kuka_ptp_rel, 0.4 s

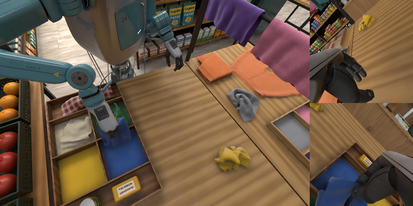R joints 94 98 -108 132 36 -62 81, 386 -446 882, 0 0 -100, 87 -49 0, 0, tips 15 35 124, 19 48 125, 4 47 124. L joints 13 -3 -44 126 -20 -94 23, 396 5 853, 8 -1 -100, -97 22 -9, 30, tips 15 -24 124, 21 -70 125, 4 -69 125. Torso joints 276. Base. Camera 599 -538 1379, -26 47 -85, 85 53 4

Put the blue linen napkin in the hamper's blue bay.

R: PTP_REL {A1 -0.76, A2 -2.46, A3 -0.57, A4 -4.17, A5 -0.26, A6 2.12, A7 0.68}
L: GRIP(31.0)
